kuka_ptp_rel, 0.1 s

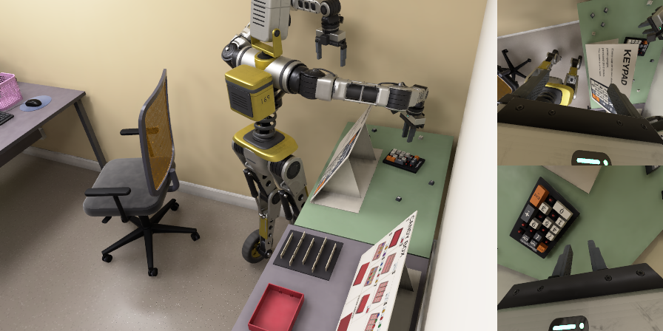R joints 77 63 -101 80 -86 72 43, 429 -406 68, -12 6 -99, 46 89 0, 30. L joints 125 -9 -82 86 125 -94 99, 260 -131 422, 0 0 -100, 0 -100 0, 110. Torso joints 478. Base. Camera -1010 -1199 1197, 47 64 -61, 74 -66 -12

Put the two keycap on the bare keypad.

R: PTP_REL {A1 -0.20, A2 -2.10, A3 0.49, A4 -3.15, A5 0.12, A6 -0.58, A7 6.58}
L: PTP_REL {A1 0.02, A2 0.03, A3 0.02, A4 0.07, A5 0.01, A6 0.01, A7 0.04}
